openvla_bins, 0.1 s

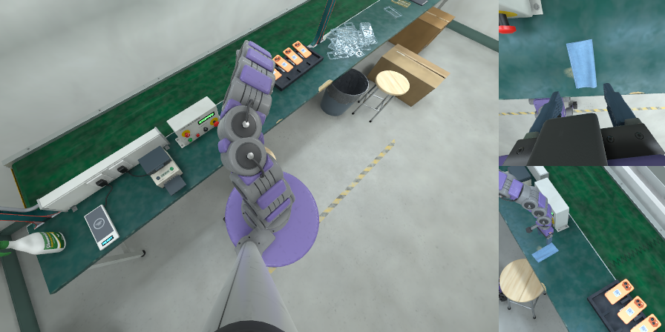R -15 -332 960, -1 37 93, 66 -69 28, 70. Camera 1696, 0 -36 -93

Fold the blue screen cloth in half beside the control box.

done
